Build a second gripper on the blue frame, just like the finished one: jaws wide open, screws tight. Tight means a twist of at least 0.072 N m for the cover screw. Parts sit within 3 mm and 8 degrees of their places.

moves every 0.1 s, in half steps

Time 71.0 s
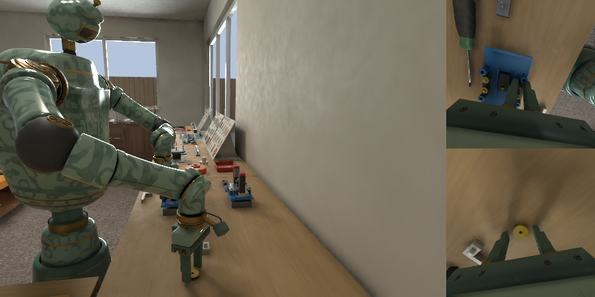C512 R485613394500600500465500406050e432526357 L449601488501600500401501484012e433545559

R499504499 L500502500500500500506
hold
hold
R499496501 L499494501
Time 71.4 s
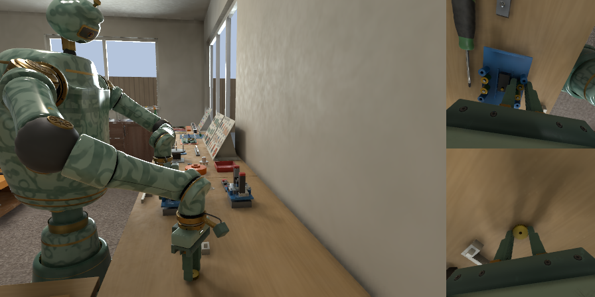C512 R485613394500600500465500406030e432526357 L449601488501600500401500484018e433545559

R497470503500498500500 L494466509
R496440510500494500500 L487440521500500500514
R490420535500490500500 L465440553
R485414564500486500500 L441456588501500501519e474472589
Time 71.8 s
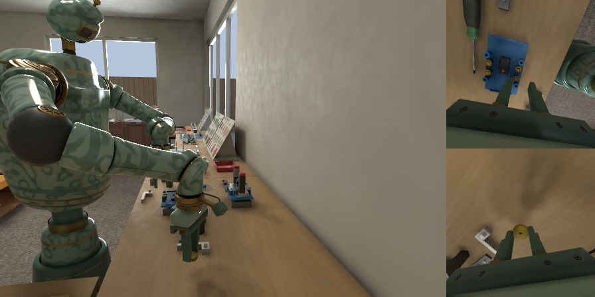C512 R484600399500600500470500405030e431521355 L444591496501600499401501484047e434539565

R477426592500482500500 L429476612e446482609
R467446611501482501500 L427490619500500503504e423484615
R464468622500484503500e551498545 L436500611
R465484626500484500500 L444508597
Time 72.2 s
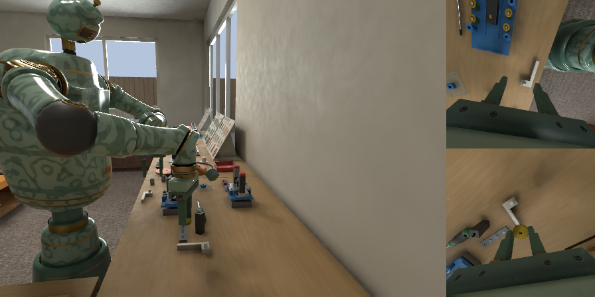C512 R477590423500600500482500402030e439519361 L430589519500600499401500484055e419535588

R467494622500482500500 L452520574
R464498616501482501500 L461526548
R465500618501484501500 L478518523
R465502620500484500500
